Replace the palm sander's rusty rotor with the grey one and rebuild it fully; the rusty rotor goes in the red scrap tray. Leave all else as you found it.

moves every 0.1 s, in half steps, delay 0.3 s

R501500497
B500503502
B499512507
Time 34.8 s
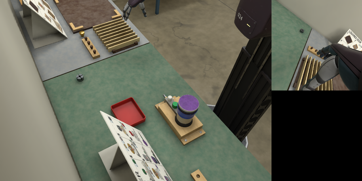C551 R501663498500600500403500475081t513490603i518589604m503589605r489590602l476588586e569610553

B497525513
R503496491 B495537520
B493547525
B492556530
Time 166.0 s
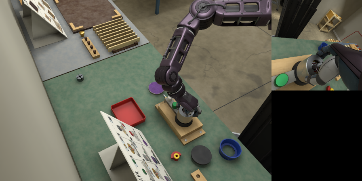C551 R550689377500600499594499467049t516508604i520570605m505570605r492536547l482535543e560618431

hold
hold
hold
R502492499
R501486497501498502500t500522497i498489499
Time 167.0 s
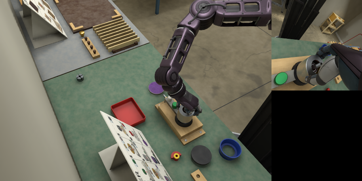C551 R550687377500600500595500468048t515509604i520569605m505570605r492536547l482535543e560617431

hold
R502480499e497476499
R502460499e499458504
R501446497e498456507
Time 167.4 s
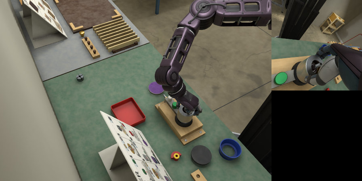C551 R550687377500600500595500468050t516508604i520570605m505571605r492536547l482535543e560617431

R504442499t498520497i499489499m500488498e501464508
R503432501
R503420501t500521497e505454515
R504444501i499490499
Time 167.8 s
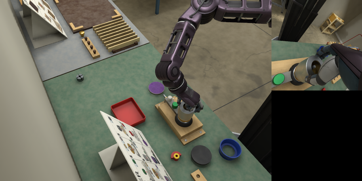C551 R550679377500600500595500468049t515508604i520569605m505570605r492536547l482535543e560610432

R504474499
hold
hold
hold
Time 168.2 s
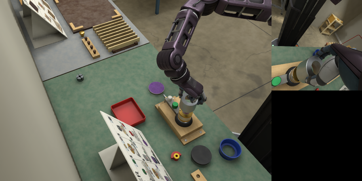C551 R550669377499600500595501468051t514507604i520570605m504571605r492536547l482535543e560604434

hold
R504498499
R505498496
hold
Rt502524497m501488497
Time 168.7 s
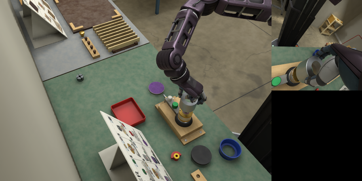C551 R550669377500600500595500468053t514505604i520570605m504572606r492536547l482535543e560604434

hold
hold
R478496478498516501500
R454496456496532501500
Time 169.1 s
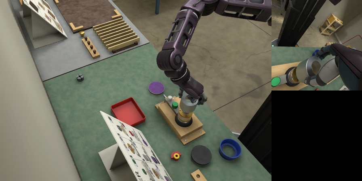C551 R550669377500600500595500468054t515505604i520570605m505572605r492536547l482535543e560604433

R439500442496542501500
R442508443497542503500e493512458
R451520451497542503500e495514464
R457532457495542504500e497518472
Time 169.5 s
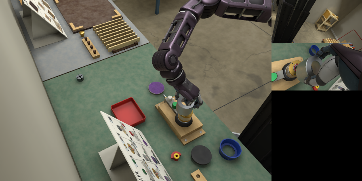C551 R545668372500600499590500456054t516505604i520570605m505572605r492536547l482535543e560605431

R464556465495542504500
R469576470495538504500
R481592481497534503500
R493598490497532503500
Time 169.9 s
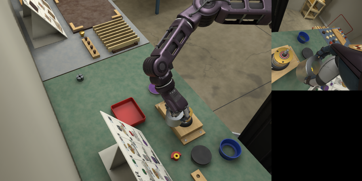C551 R535673362498600497575499433054t516505604i520570605m505572605r492536547l482535543e559608423

R501598496497530503500
R504594501497526503500
R504570501499516503500
R503546501499510503500
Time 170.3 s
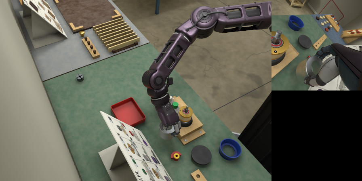C551 R531693359496600495556498417054t516505604i520570605m505572605r492536547l482535543e559621420

R504520499
R504506499
hold
hold
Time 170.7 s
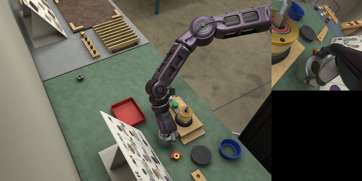C551 R531703359495600495549498413054t516505604i520570605m505572605r492536547l482535543e561627420

R502500499t500512500i499494500m500494500
Rt500499500i500499500m500499500
Rt500498500i500502500m500502500
Rt500496500i500504500m500504500
Rt499492500i500511500m500510500r500500501l500500501
Rt498491500i500513500m500512500r500498505l500499503
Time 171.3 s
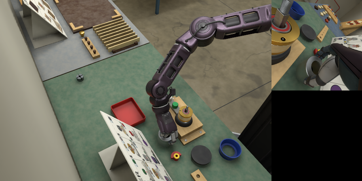C551 R531703359494600495549498413057t516502604i520572605m505573605r492536547l482535543e561628420

Rt498494500i500508500m501508500r500499504l500499502
Rt498499500m501503500r500498504l500499504
R504474499r500499504
R502430499502504499500i499500500r500499504
